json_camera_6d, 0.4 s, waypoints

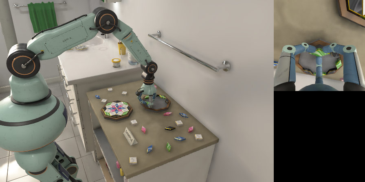R 68 82 1241, 1 87 50, -26 -48 84, 23, tips 0 -19 132, 16 9 131, -18 9 132. Base. Camera 732, -1 -86 -51
{"arm": {"position": [0.068, 0.082, 1.241], "rotation": [-0.967, 0.137, -0.216, -0.256, -0.481, 0.838], "gripper": 0.023, "thumb": [0.000, -0.019, 0.132], "index": [0.016, 0.009, 0.131], "middle": [-0.018, 0.009, 0.132]}, "base": [0.000, 0.000, 0.000]}

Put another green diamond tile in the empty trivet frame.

{"arm": {"position": [0.067, 0.088, 1.243], "rotation": [-0.961, 0.147, -0.233, -0.276, -0.478, 0.834], "gripper": 0.008, "thumb": [0.000, -0.016, 0.129], "index": [0.010, 0.008, 0.128], "middle": [-0.010, 0.005, 0.128]}, "base": [0.000, 0.000, 0.000]}
